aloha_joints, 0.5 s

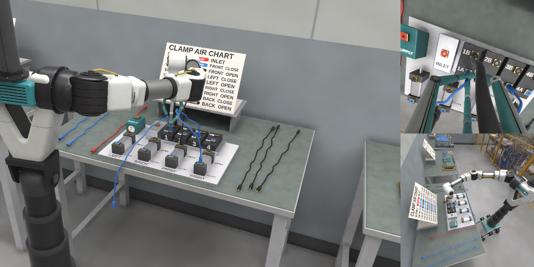R joints 77 40 -80 56 -96 87 -54, 653 -288 953, -5 5 -100, -36 -93 -3, 1, tips 0 -7 200, 4 -1 199, -7 5 200. Torso joints 457. Base. Camera -934 -678 1803, 86 14 -48, 18 -98 5
[1.342, 0.698, -1.404, 0.973, -1.670, 1.511, -0.942, 0.00, 0.000, -0.007, 0.200, 0.004, -0.001, 0.199, -0.007, 0.005, 0.200, 0.457, 0.000, 0.000, 0.000]

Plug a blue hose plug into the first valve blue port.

[1.344, 0.699, -1.404, 0.976, -1.670, 1.514, -0.941, 0.30, 0.000, 0.024, 0.186, -0.032, -0.018, 0.178, 0.033, -0.018, 0.177, 0.458, 0.000, 0.000, 0.000]
